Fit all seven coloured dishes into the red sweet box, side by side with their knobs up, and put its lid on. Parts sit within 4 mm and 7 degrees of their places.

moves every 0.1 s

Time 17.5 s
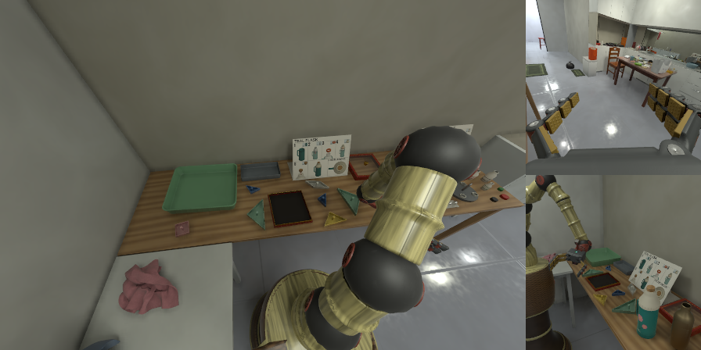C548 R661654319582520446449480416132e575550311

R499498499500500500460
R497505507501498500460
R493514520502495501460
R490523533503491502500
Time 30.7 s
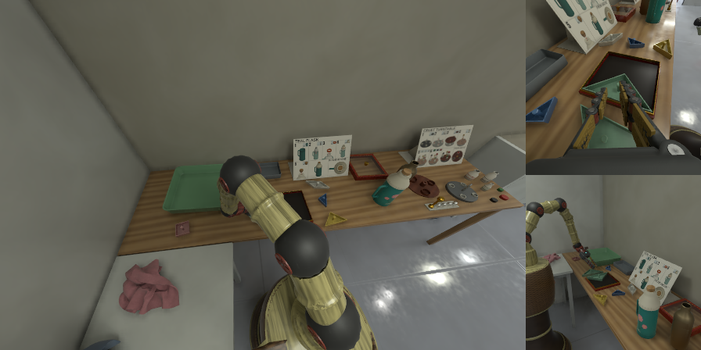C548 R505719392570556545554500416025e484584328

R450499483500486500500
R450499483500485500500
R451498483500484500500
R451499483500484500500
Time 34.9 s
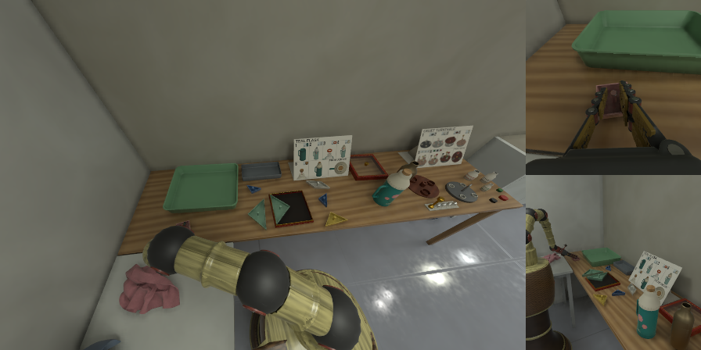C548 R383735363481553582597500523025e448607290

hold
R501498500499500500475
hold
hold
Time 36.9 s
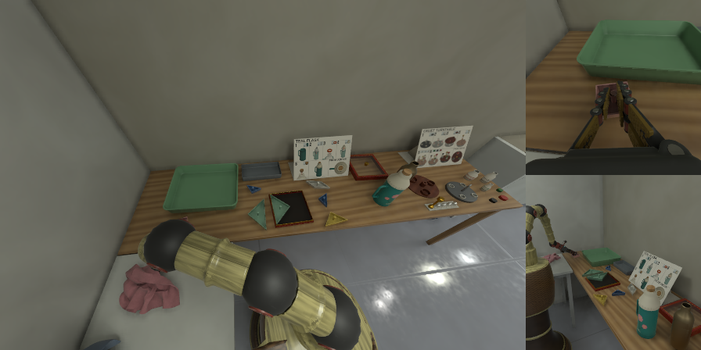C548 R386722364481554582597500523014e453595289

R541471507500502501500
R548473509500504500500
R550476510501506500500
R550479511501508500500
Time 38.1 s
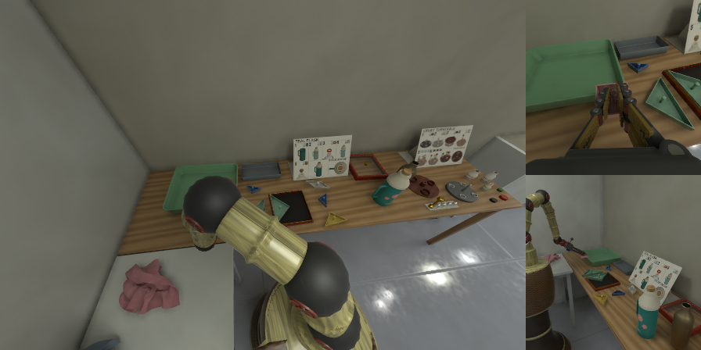C548 R450705378507554584600501491014e478569299

R555496512500511499500
R555496512500511500500
R556498512500511500500
R555499512501511500500
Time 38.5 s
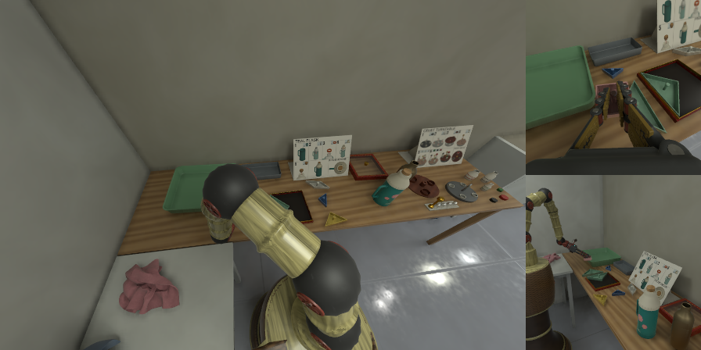C548 R473704384520555581597501476014e486567305

R555502511501511499500
R554503511500511499500
R554504511500511500500
R554505511501511500500
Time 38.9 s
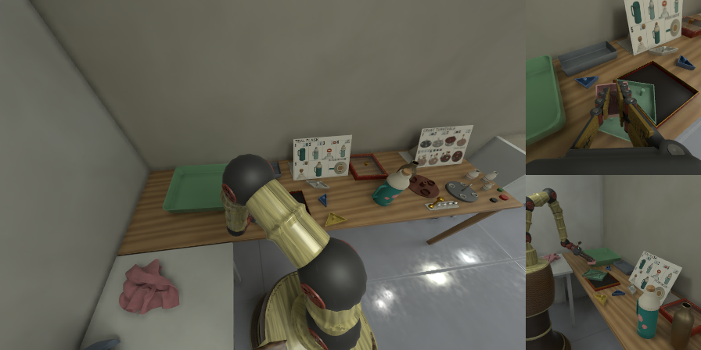C548 R497706389533555577592501460014e494568313

R554506511501511500500
R554506512500510500500
R554506511500509500500
R554507511500509500500
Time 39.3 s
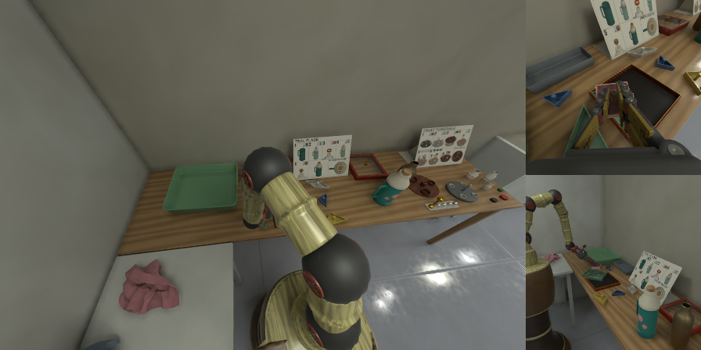C548 R520710394543555572585501447014e504570322

R553508511500509499500
R552509512501509499500
R551512511501508500500
R548514510500507500500
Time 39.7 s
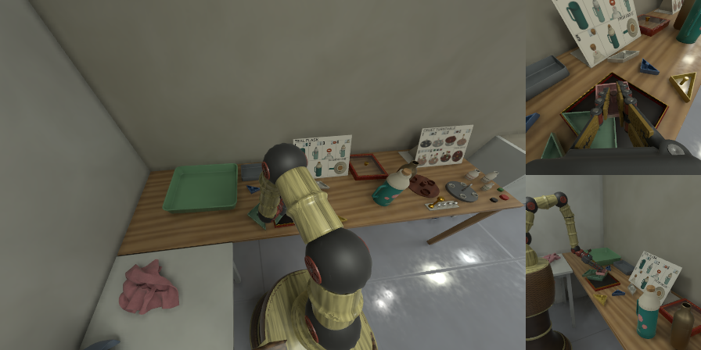C548 R543715400552554566578501437014e515575331

R538515507500505500500
R524514505
R511512502
R503508500
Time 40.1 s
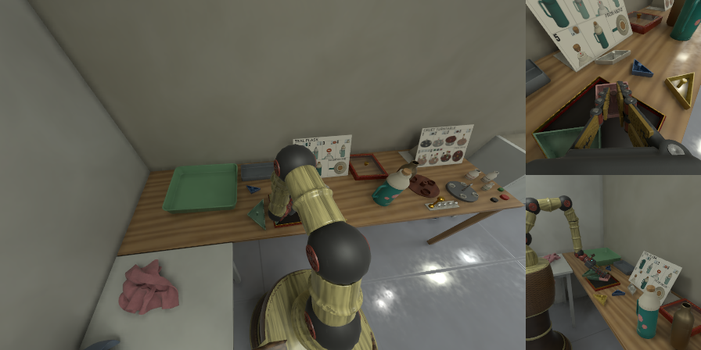C548 R554721402555554563575501433014e521581336

R500503499
R500500499
hold
hold
hold
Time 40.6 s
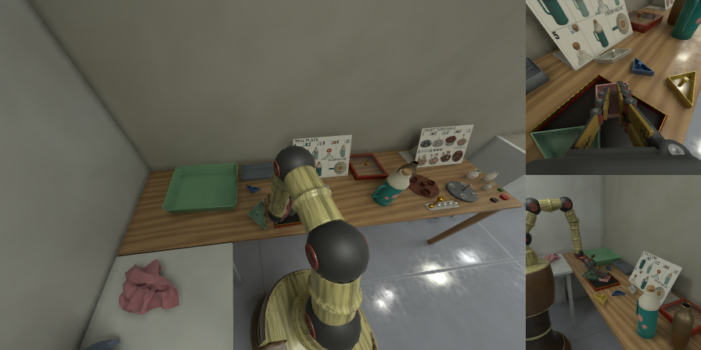C548 R554723402555554563575501434014e521583337

hold
R500499499
hold
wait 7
R501502500500502500500
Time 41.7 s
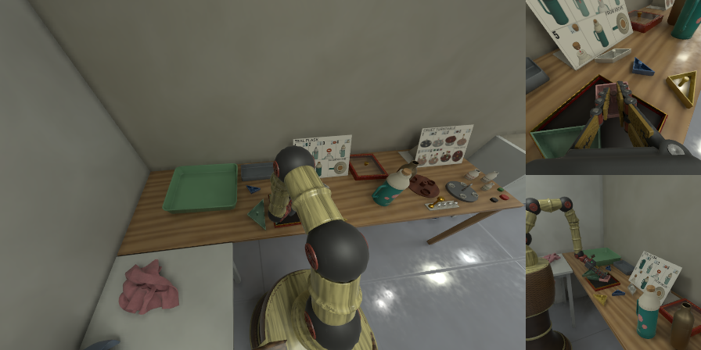C548 R554723402555554563575501434014e521583337

R501506501500503500500
R500508501
R500509500
R501510499
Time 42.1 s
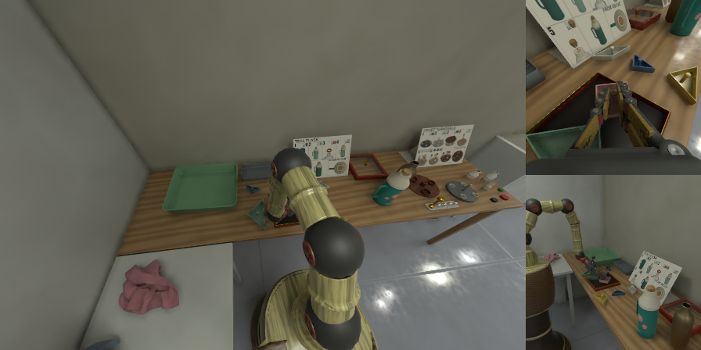C548 R554727403557554561573501432014e520587339

R501511498
R502511498
R502509499500499500500
R502507498
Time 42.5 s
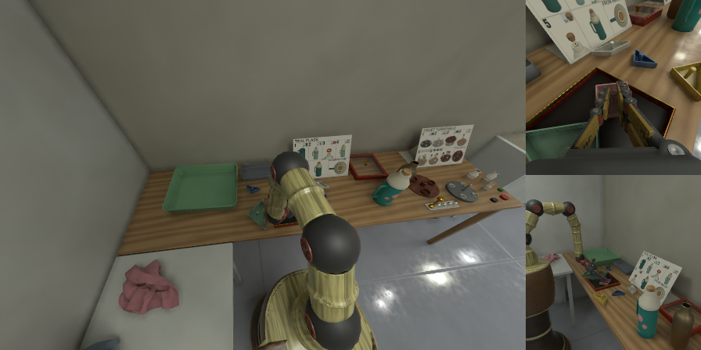C548 R554732402557554562573501432014e520591341

R501505498
hold
hold
R501499499500500500514
R501499499500500500511
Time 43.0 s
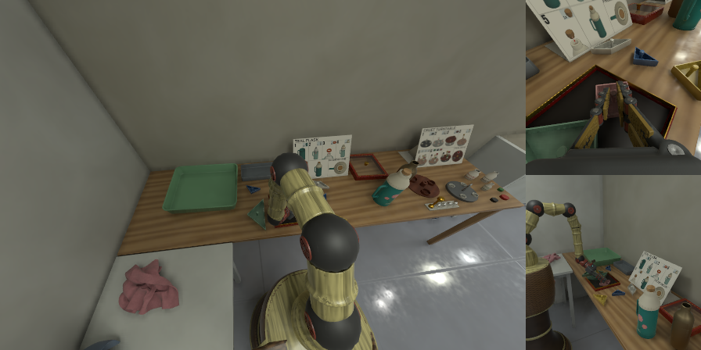C548 R554734402557554562573500432014e519593342

hold
hold
hold
hold
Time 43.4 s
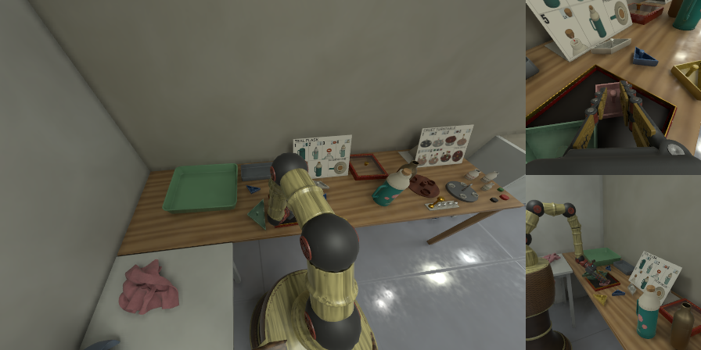C548 R554734402557554562573500432025e519593342

R501496499
R500483499
R497470497500499501500
R485466492500494501500
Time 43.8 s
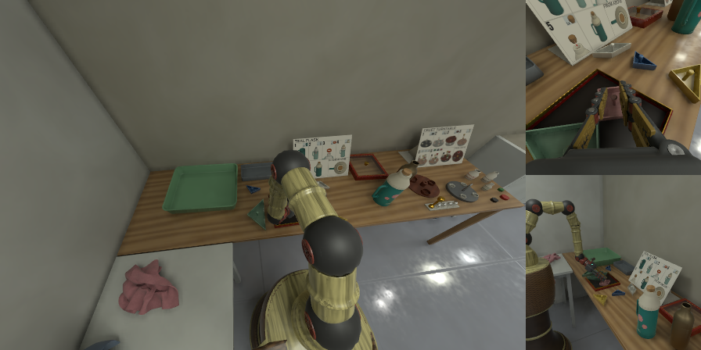C548 R553727401556555562574501433025e520587338

R472470487500489500500
R462481483500486500500
R456493481499484501500
R455499480499483501500
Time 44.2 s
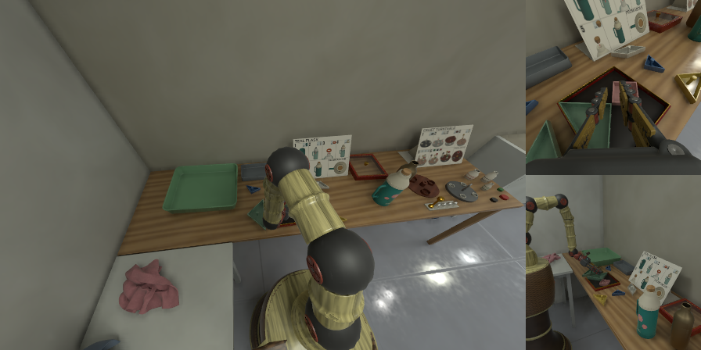C548 R538719395542555572586501449025e515578330

R455498481499482501500
R456498480499482501500
R457498480499482501500
R456499479499482500500
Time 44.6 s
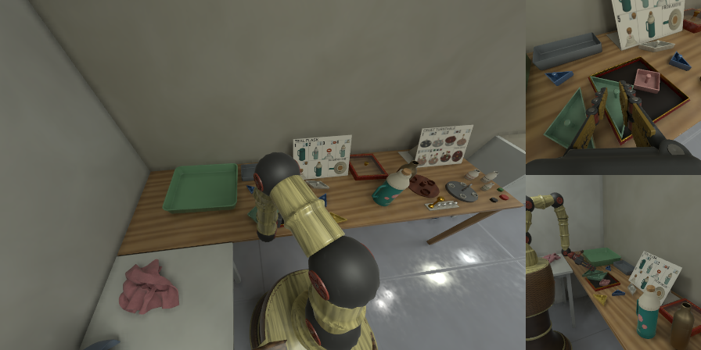C548 R518719387522556580596501473025e508576322

R454499479499482500500
R454499480499483501500
R457499481499485501500
R466499484499489501500
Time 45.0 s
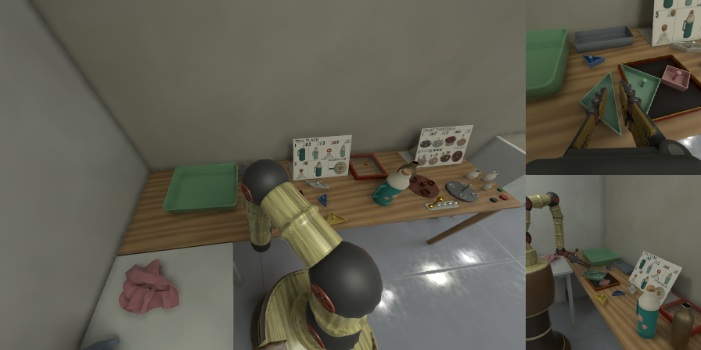C548 R498718378503557582600500497025e501575315

R475499488499493501500
R487502494
R497505498
R501505499
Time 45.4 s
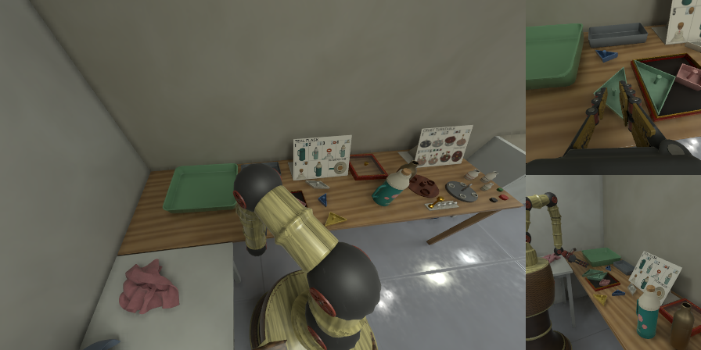C548 R491720375498558581600501502025e498575313

hold
hold
R501498499
R501500502
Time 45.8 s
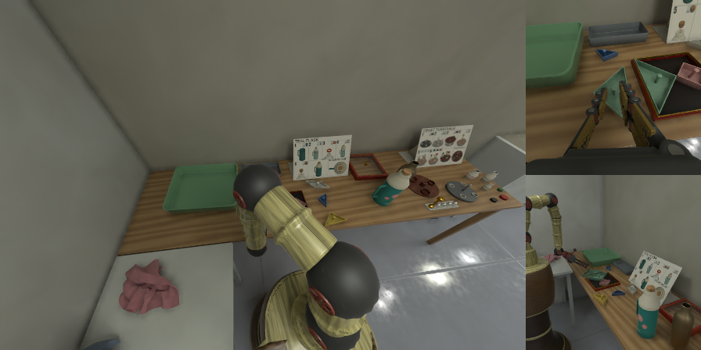C548 R491720375497558581600501503025e497576313

R500508514
R499517526
R499525527
R499527520500499499500
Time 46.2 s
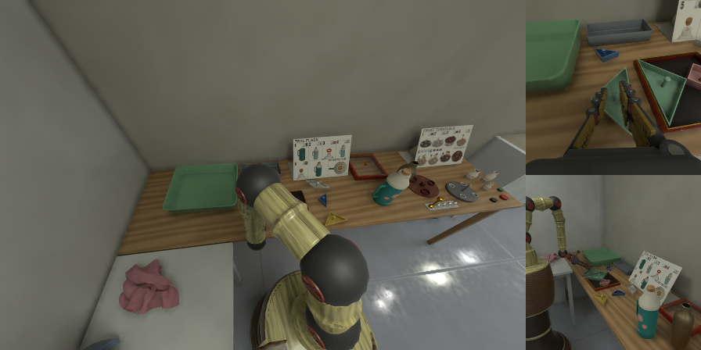C548 R490728384497558581600501503025e497584321

R500522510
R501514504
R501506500500500501500
hold
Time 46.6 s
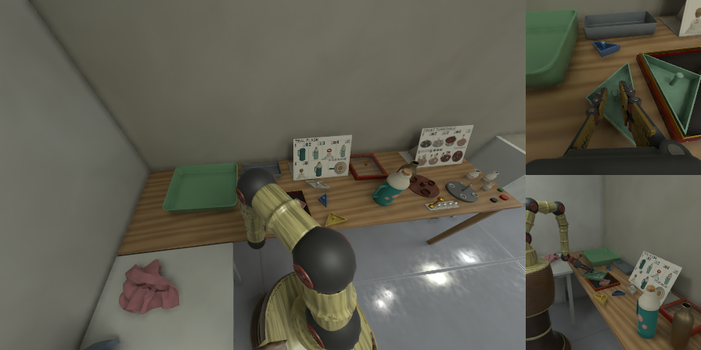C548 R490735387497558581600500503025e497591324

hold
R501499500500500500475
hold
hold
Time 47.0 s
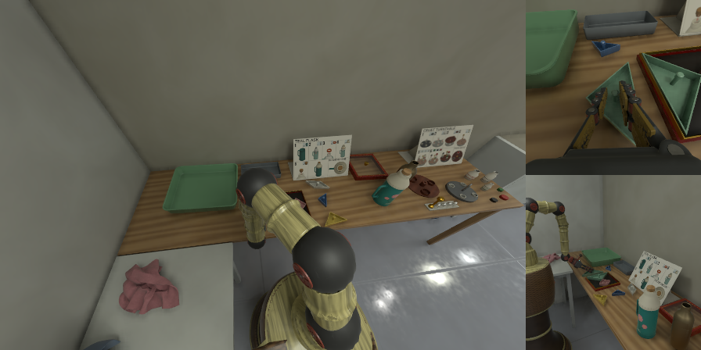C548 R490736387497558581600500503025e496591325

hold
hold
hold
hold
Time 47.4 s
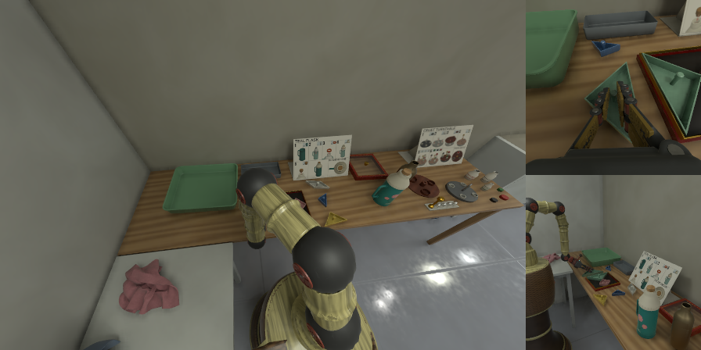C548 R490736387497558581600500503015e496591325

hold
R501496499
R501487499
R501477500
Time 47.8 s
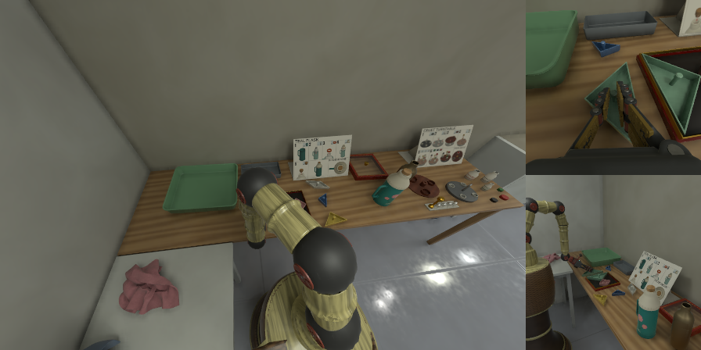C548 R490734387497558581600500503014e497589324

R501472500
R502474499
R501483499
hold
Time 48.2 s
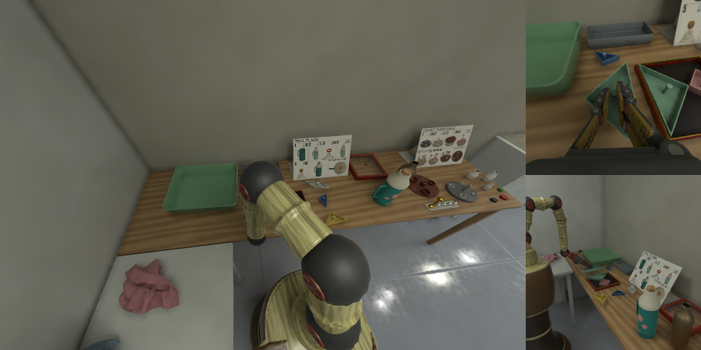C548 R490724387497558581600500503014e500580320

hold
hold
R510492499500505500500
R518485499500510500500
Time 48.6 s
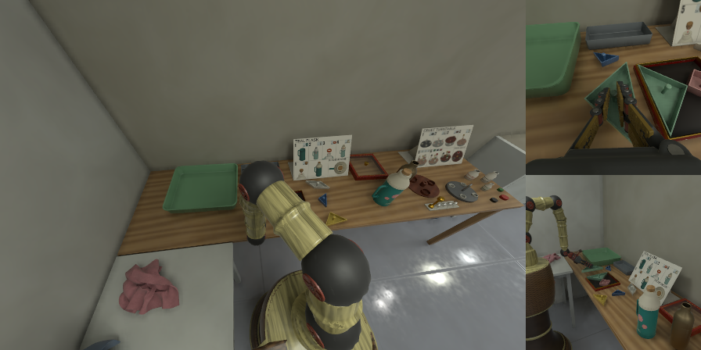C548 R492724387500558581600500500014e500579319

R522483499501514500500
R523486499501517500500
R523488500500518500500
R522491500500518500500
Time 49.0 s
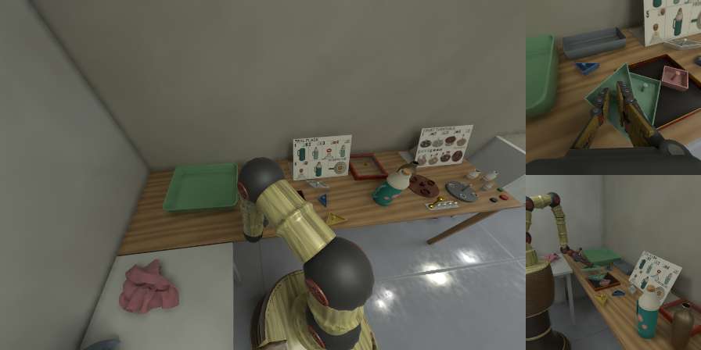C548 R501718387518558579597501478014e499575318

R522493499501519500500
R522494498501519500500
R522495499500518500500
R522497499500518499500
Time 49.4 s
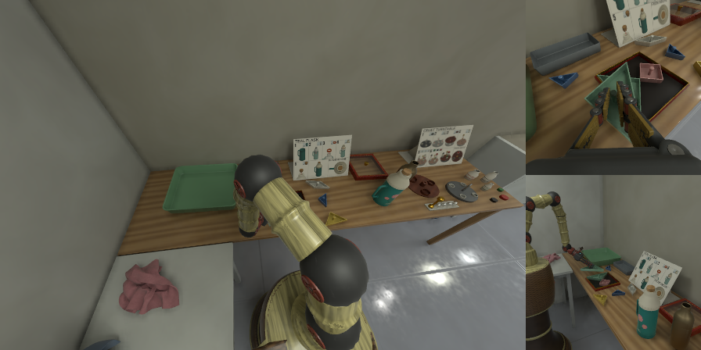C548 R510716387538558572588501452014e498574319

R522498499500519499500
R521498498500519500500
R521498498500518500500
R521498498500518500500
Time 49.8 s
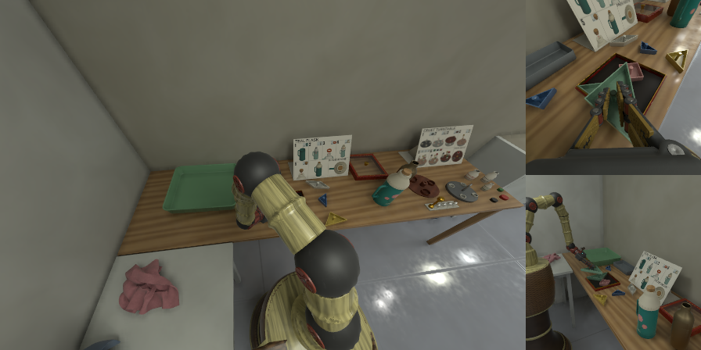C548 R519716387557558558571501430014e497575322

R521499498500518500500
R521498498501518500500
R521498499501518500500
R522498498500518500500
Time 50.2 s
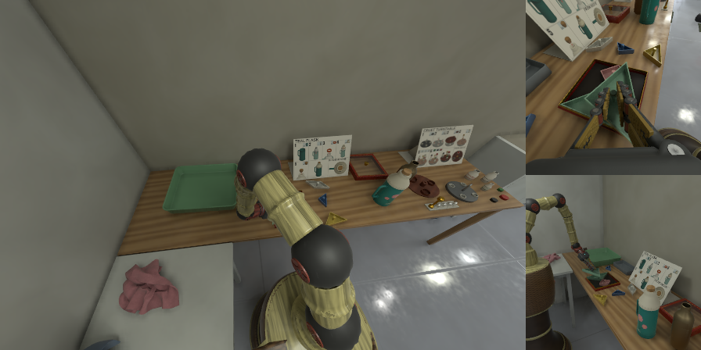C548 R528716386570559541549501413014e499577328

R522499498500518500500
R523500498500518500500
R523502498500517500500
R522506498500516500500
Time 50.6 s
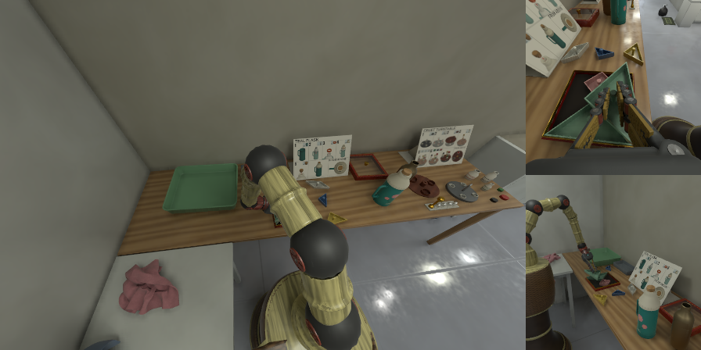C548 R537717385578559520524501403014e503580334

R518509498500512500500
R512510499500508500500
R506509499
R503507499
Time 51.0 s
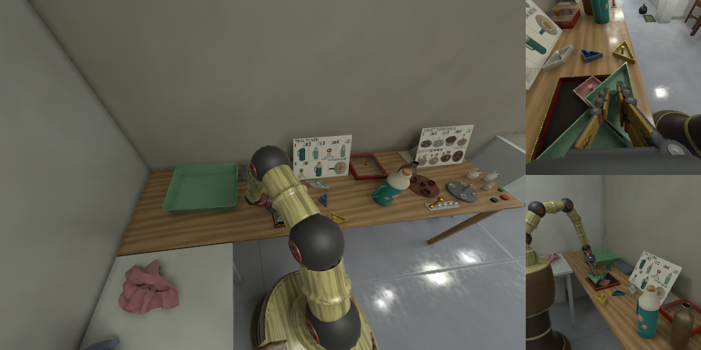C548 R542722385580559509511500401014e505585339

R501503499
hold
hold
hold
hold
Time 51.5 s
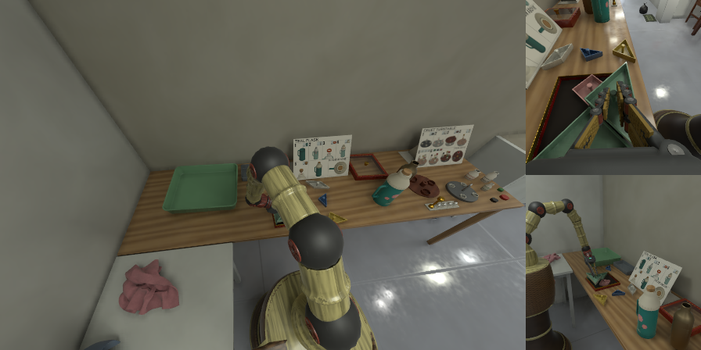C548 R543723385580559509511501401014e505586340

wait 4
R501502498
R501505498500501500500
R501508498
R501508499
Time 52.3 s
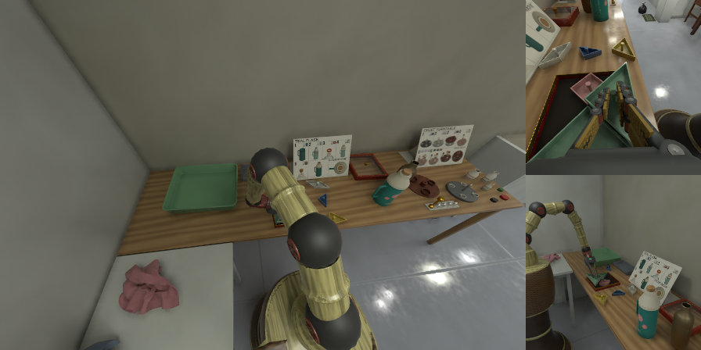C548 R543726385580559508510501401014e504588341

R501510499
R501511500
R501511499
R501510499
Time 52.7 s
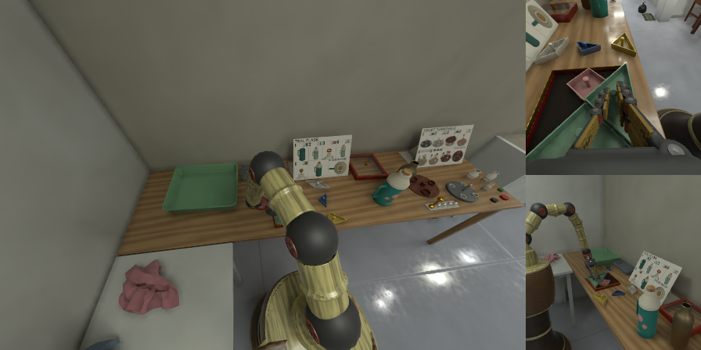C548 R543731385580559508510500401014e504593343

R501507499
R501504499
R501501499
hold
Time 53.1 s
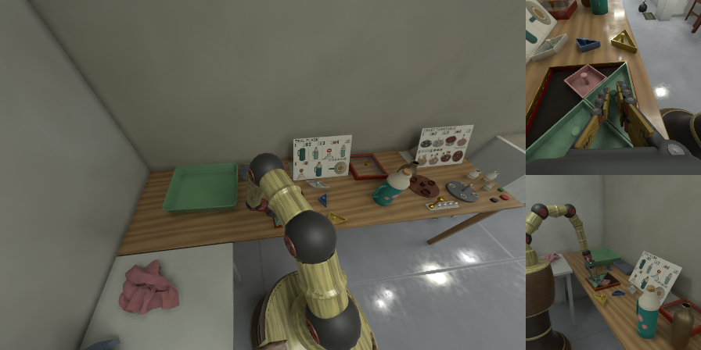C548 R543734385580559509510501401014e503595344

hold
R501499499500500500514
R501499499500500500511
hold
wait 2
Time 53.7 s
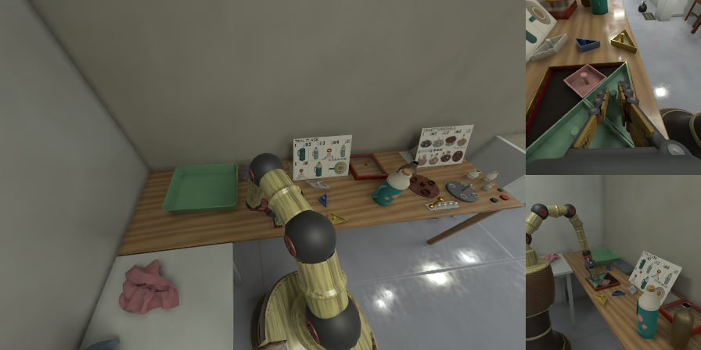C548 R543734385580559508510500401023e503595344

hold
R501490500
R502475500
R509467504500499504500
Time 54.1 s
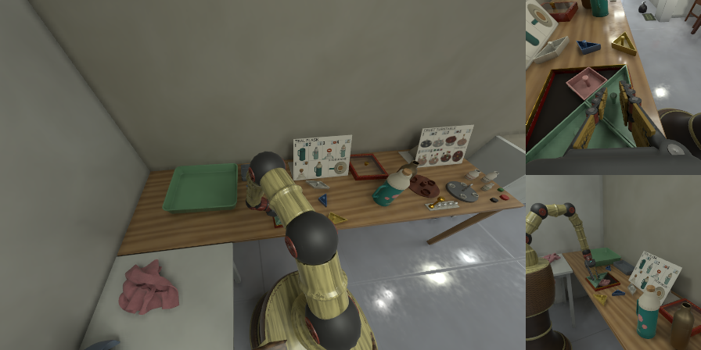C548 R543730385580559509510500401025e504591342

R521468510499497510500
R531477515498496515500
R535488518498496517500
R535496519498496517505
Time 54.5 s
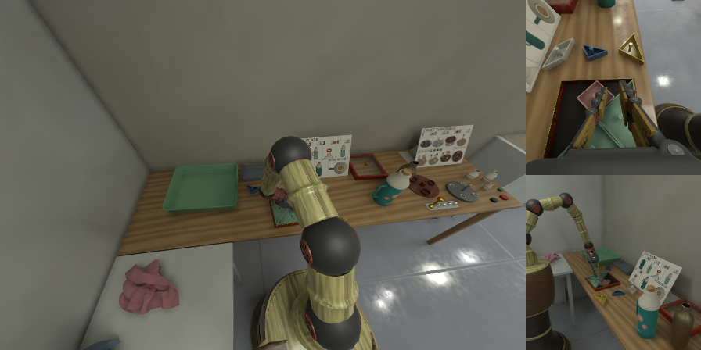C548 R554720392566574511516501401025e520575339

R533499518497496517500
R531499517497496517500
R531498516497496517500
R531498515496496516505
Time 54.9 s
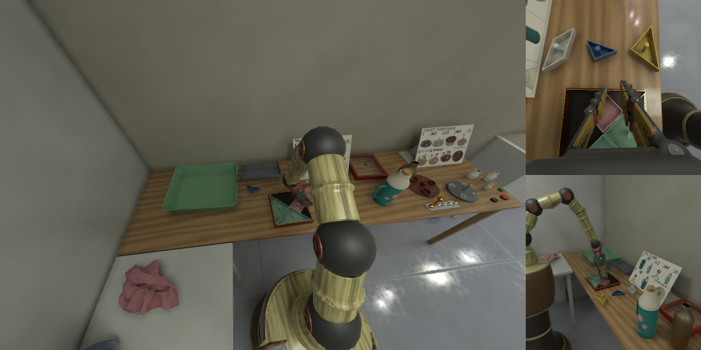C548 R568720399545589511521501402030e539568338

R532499516496495516500
R532499518496495516497
R532498518496496516500
R532498518496495516500
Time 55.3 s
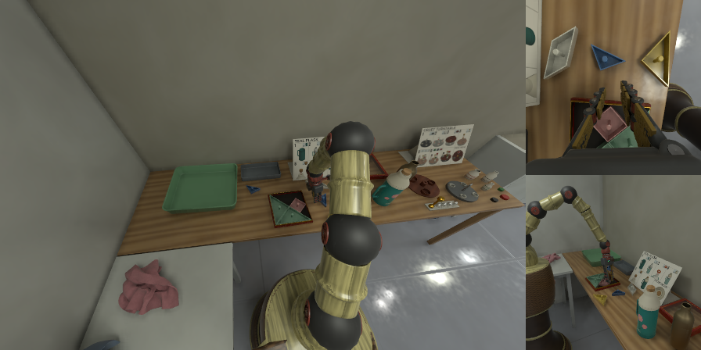C548 R582720407522597506527500404031e556568342

R534498519496495516500
R532498518497496514500
R526498514498497510500
R517500508499498505500
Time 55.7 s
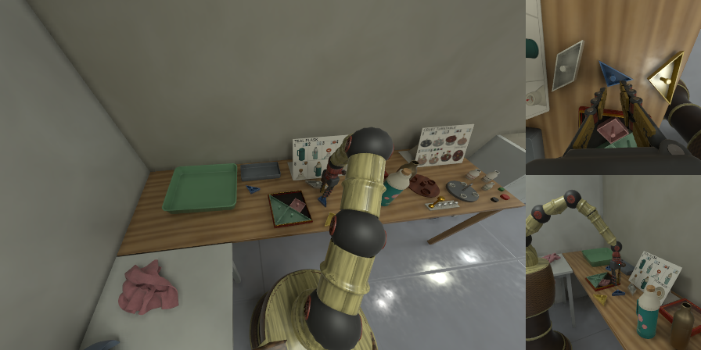C548 R595720415501600502533501405028e571574344

R507503503500499502500
R500504500
hold
hold
